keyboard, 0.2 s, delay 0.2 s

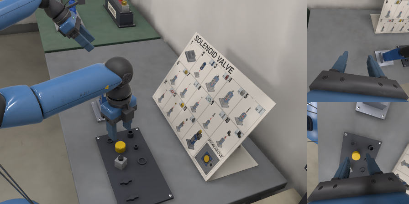R -59 628 627, 1 100 7, 68 -5 73, 48. L -203 533 986, 64 76 8, 12 0 -99, 58. Base. Camera 709, 4 63 77, 100 -7 0

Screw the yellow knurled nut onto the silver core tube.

R> d1 f5 s1 k1 q1
